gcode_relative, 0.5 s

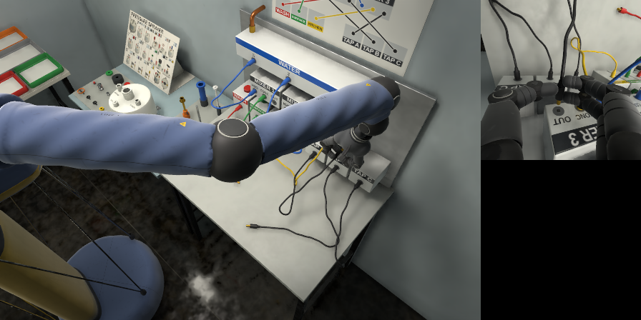R 913 -602 1023, 6 33 -94, -18 93 31, 6, tips 0 -16 158, 15 12 159, -15 14 160. Base. Camera 254 -969 1961, 35 49 -80, 76 -64 -6

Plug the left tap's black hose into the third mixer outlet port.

G91 G1 X4.2 Y2.4 Z0.4 A0.0 B0.0 C-0.5 S0.0
